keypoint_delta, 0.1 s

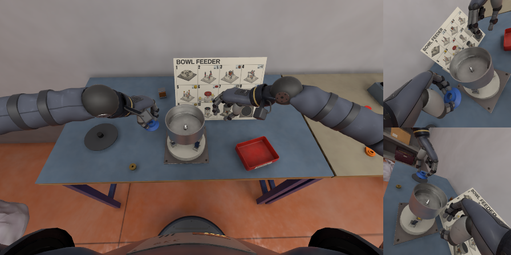R 110 457 378, -23 97 4, -78 -21 59, 24, tips 15 28 124, 24 67 125, 7 67 125, -10 40 65, -21 39 59. L -147 458 347, 0 100 1, -40 0 -92, 24, tips 15 -27 124, 23 -66 125, 6 -65 125, -10 -42 56, -22 -41 51. Base. Head 0 55. Camera 680, 0 82 57, 100 0 0

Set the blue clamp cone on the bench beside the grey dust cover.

R489496508513500493497501485t500498501i500501501m500502501r500500501l500500501 L454523488506500512494500484t501484495i499509498m499506498r500498499l500500500 B500500500
